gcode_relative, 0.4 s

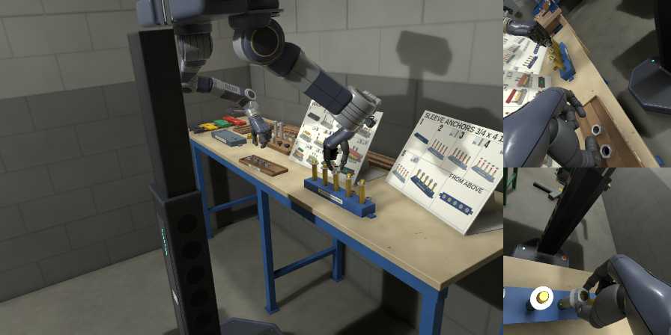R 439 -69 126, 0 -1 -100, -90 43 0, 10, tips 15 28 124, 15 62 125, 6 44 72, -10 40 64, -21 39 58. L 384 371 101, 0 0 -100, 0 100 0, 19, tips 17 -23 107, 17 -71 108, 6 -43 74, -10 -40 66, -21 -39 59. Base. Camera -357 -979 595, 43 83 -35, 87 -48 -8

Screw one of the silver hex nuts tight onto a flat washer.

T1 G91 G1 X1.1 Y-0.8 Z0.1 A0.1 B-0.1 C-36.2 S0.0
T1 M100 (thumb) 0.1 1.5 -0.1
T1 M100 (index) 0.6 -1.2 -0.4
T1 M100 (middle) 0.1 0.3 -4.2
T1 M100 (ring) 0.0 -0.1 -2.7
T1 M100 (little) -0.4 0.1 -2.7
T2 G91 G1 X-0.2 Y-0.3 Z0.2 A0.0 B0.0 C0.0 S19.0
